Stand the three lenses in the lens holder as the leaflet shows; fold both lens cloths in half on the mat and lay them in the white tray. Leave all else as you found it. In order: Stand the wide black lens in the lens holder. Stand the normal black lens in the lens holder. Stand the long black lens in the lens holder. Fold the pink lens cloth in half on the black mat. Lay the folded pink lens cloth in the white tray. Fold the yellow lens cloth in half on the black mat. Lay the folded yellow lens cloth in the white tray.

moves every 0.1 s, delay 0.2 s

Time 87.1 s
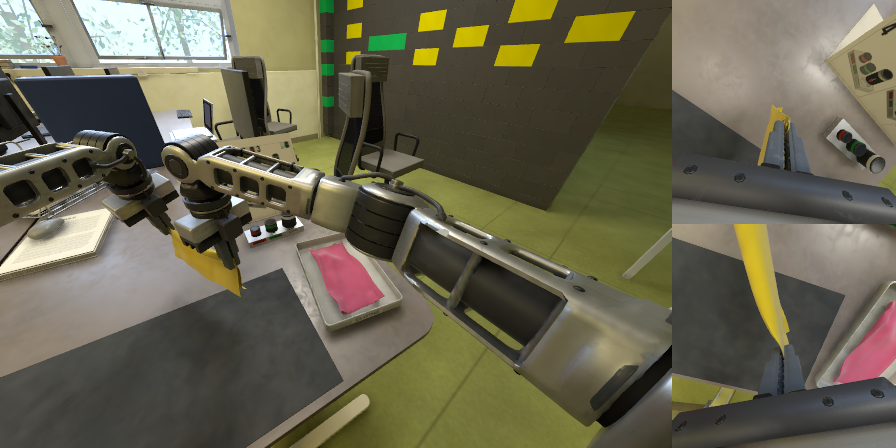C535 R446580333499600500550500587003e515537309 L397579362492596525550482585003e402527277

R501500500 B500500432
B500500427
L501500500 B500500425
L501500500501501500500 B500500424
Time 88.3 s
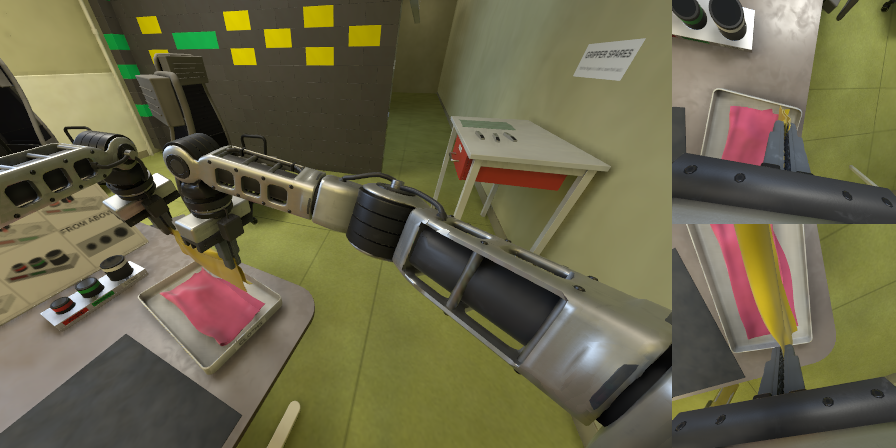C535 R446580333499600500550500587003e515537309 L397579362492596526551482584003e402527276

L498500498
L498500499
hold
R500500500
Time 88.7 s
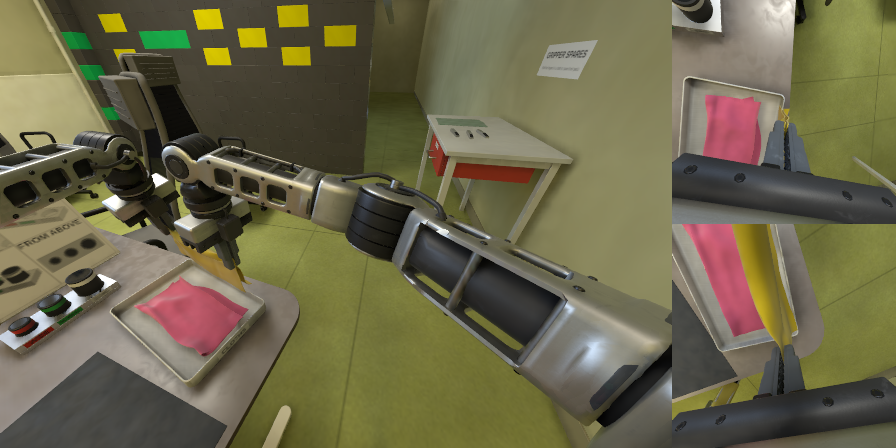C535 R446580333499600500550500587003e513537309 L396579362492596526551482584003e400527274

hold
hold
hold
hold
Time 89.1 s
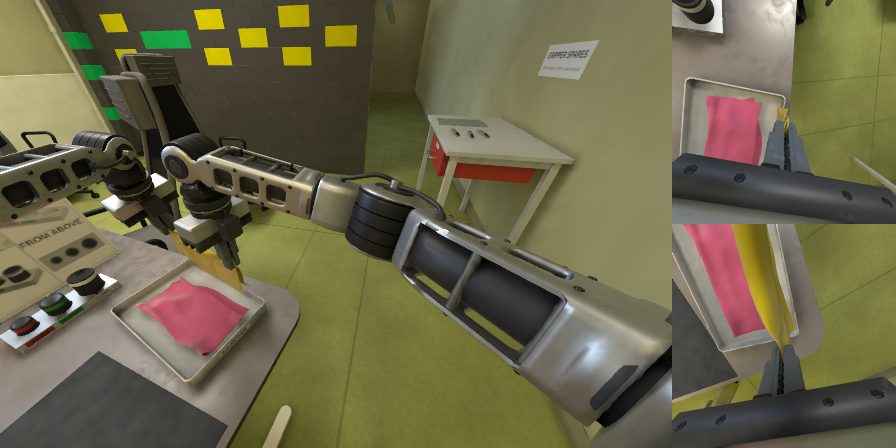C535 R446580333499600500550500587003e513537309 L397579362492596526551482584003e400527274

hold
hold
hold
hold
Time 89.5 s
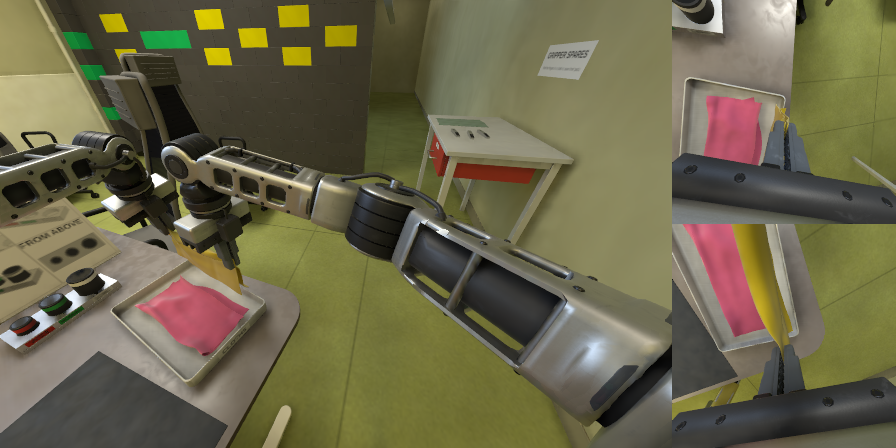C535 R446580333499600500550500587003e513537309 L397579362492596526551482584003e400527274

hold
hold
hold
hold
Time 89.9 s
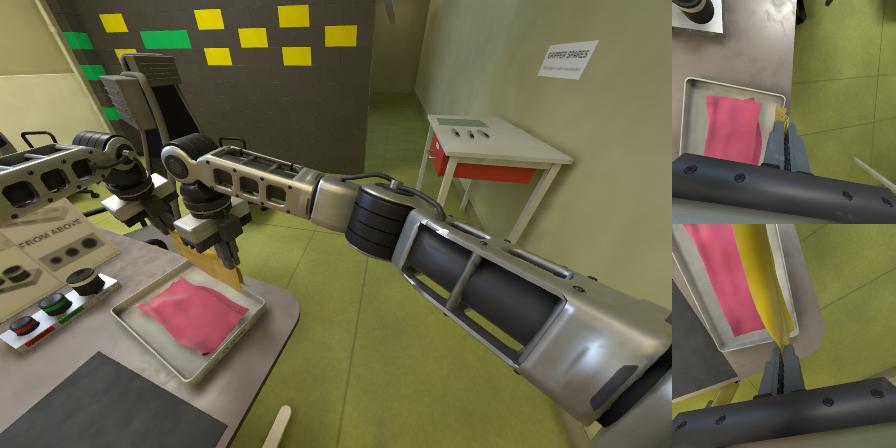C535 R446580333499600500550500587003e513537309 L397579362492596526551482584003e400527274

hold
hold
hold
hold
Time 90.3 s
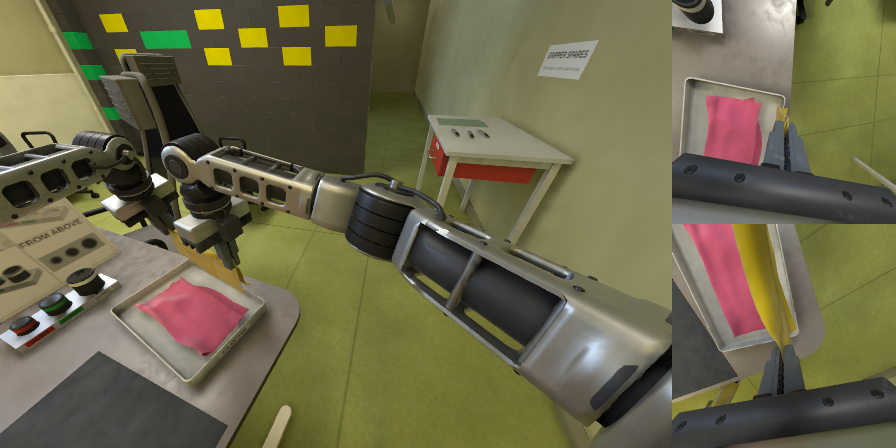C535 R446580333499600500550500587003e513537309 L397579362492596526551482584003e400527274

hold
hold
hold
R500505501 L500505500
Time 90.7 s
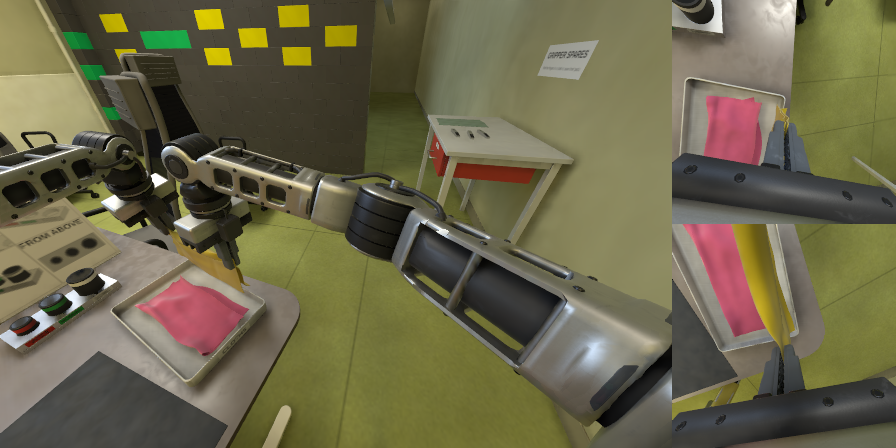C535 R446580333499600500550500587003e513537309 L397579362492596526551482584003e400527274

R500512500500500501500 L499512500
R498523498501500502500 L497523498498500500500
R495531495502500502500 L494531494497500500500
R492534488501500502500 L492535487496500499500
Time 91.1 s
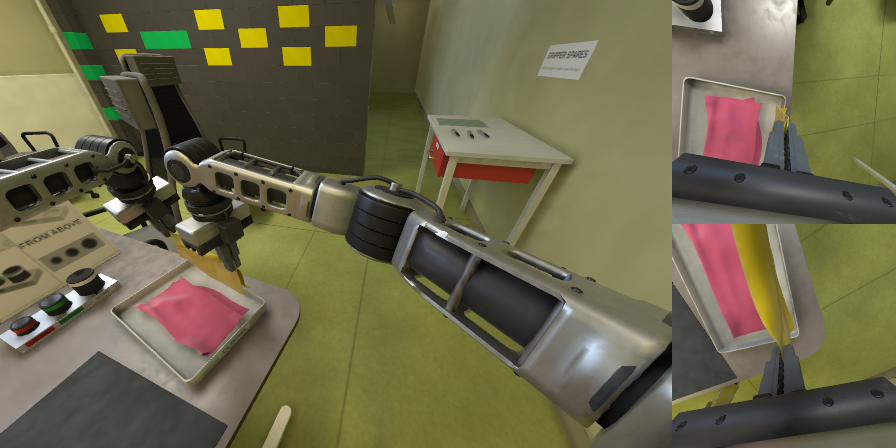C535 R446584333498600500550501587003e514540310 L396583362492596525551482584003e401530275

R489534482501500503500 L488535482495500499500
R488533478502500503500 L487534479494500499500
R487532477502500503500 L487532477493500498500
R487529477 L487528477494500498500
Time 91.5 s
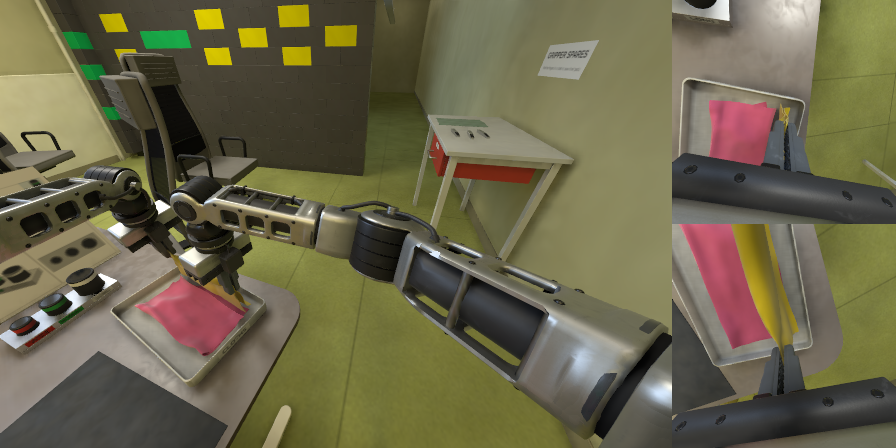C535 R442599327495600503550500587003e514550307 L392598356493598518551487585003e398537272

R488524477501500502509 L487523478494500498509
R488518479 L488518479494500498500
R490513482501500501514 L490513481495500498514
R492508485500500501508 L492508486496500499508
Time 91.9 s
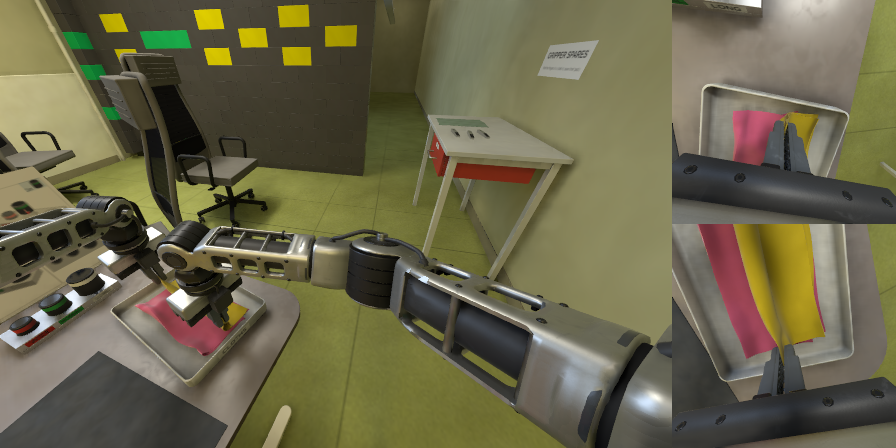C535 R437611317492600505550500587004e512556303 L387610346496600509550494586004e395541269

R494504488e496500497 L494504489496500499500
R495501491 L495501490496500498507
R495498491500500500509 L495499491497500498509
R495494491 L496494491497500499500
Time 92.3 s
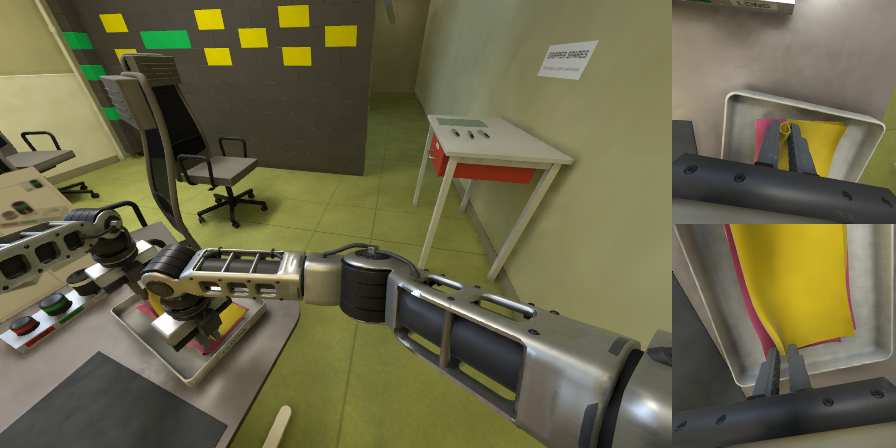C535 R433614311491599505550500587012e510557301 L383613340498600503550498587016e393542267

R495488492500500500516 L496488492498500500507
R497480495 L497479494
R499472497500500500515 L499471496499500500515
R503464495 L503464495
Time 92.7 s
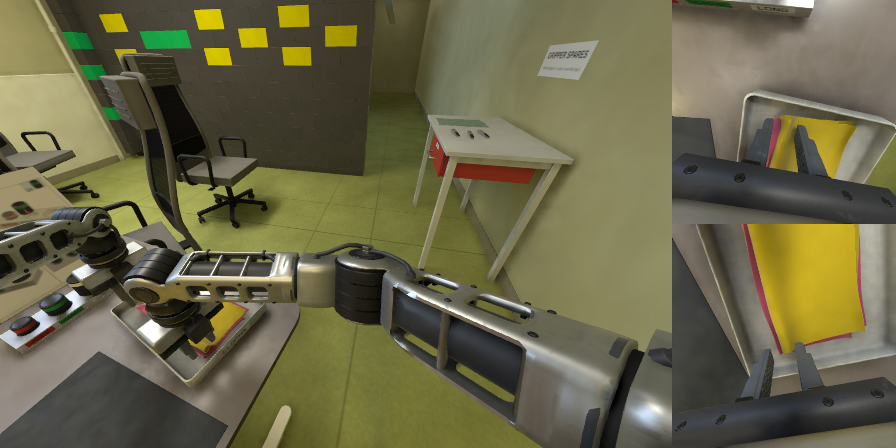C535 R431610307491599505550500587028e508555301 L381609336500600499550501587028e390539265

R506460490499500498517 L507460492500500499517
R511458486498500497500e502481508 L511458486
R515459482498500496515e506471512 L515459481500500500515
R519462479498500496500e506465513 L518462478
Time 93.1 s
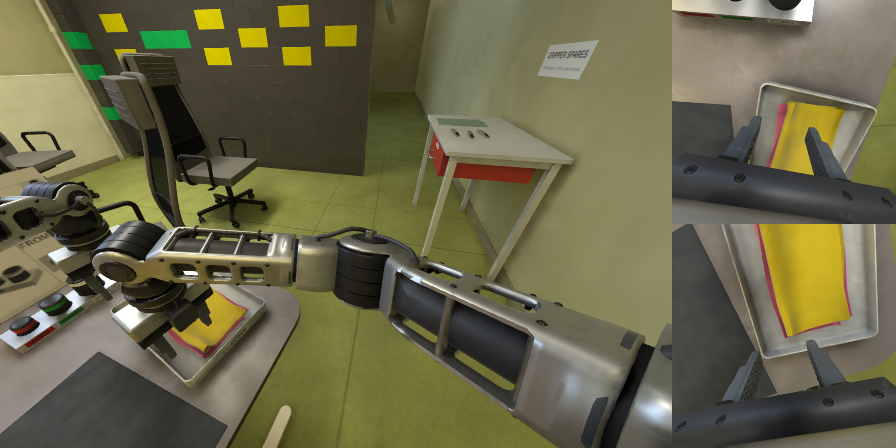C535 R433594304492600504550500587060e508548304 L383593333500600499550501587060e385532259

R519467478497499495505e508463511 L519466478500500500505
R515476483497500496500e506470507 L515476483
R510485490498500497500e502479503 L510486490
R505494496e503488502 L505494496
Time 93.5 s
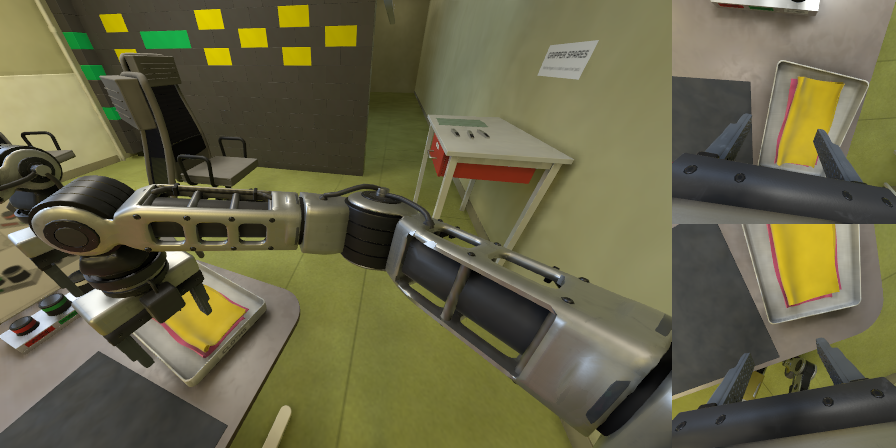C535 R440578295498600501549500587080e511533308 L391577324499600500550500586080e379525251

hold
hold
L500500500
hold
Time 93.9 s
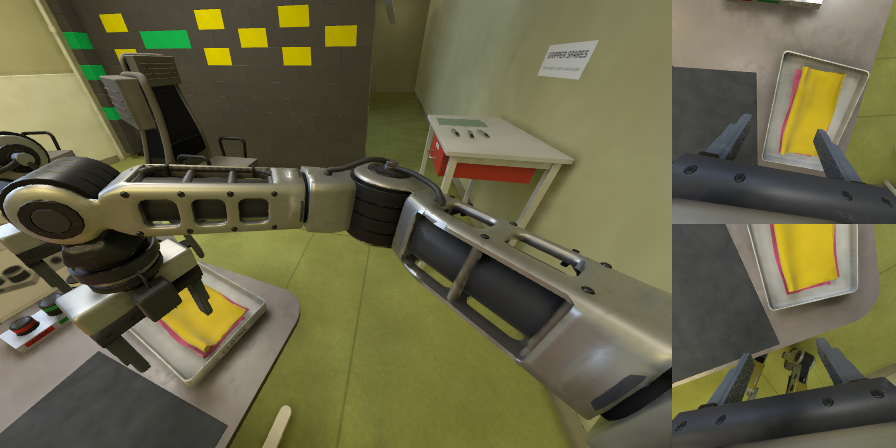C535 R442575293499600500549500587080e512530309 L392575322500600500550500587080e379525250

hold
hold
hold
hold
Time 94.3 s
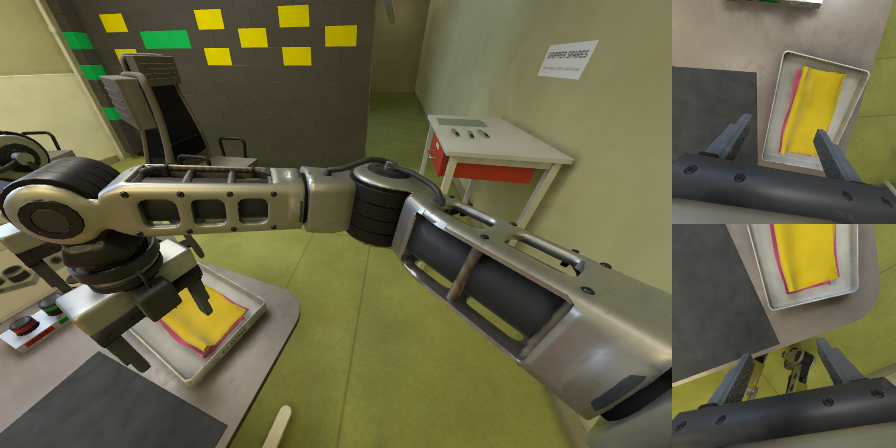C535 R442576293500600500549500587080e512531309 L393575322500600499550501587080e379525250

hold
hold
hold
hold
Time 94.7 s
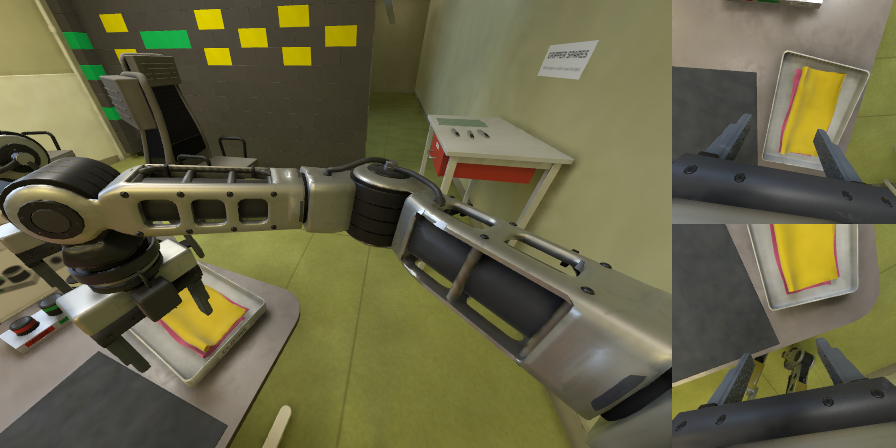C535 R442576293500600500549500587080e512531309 L393575322500600499550501587080e379525250

done
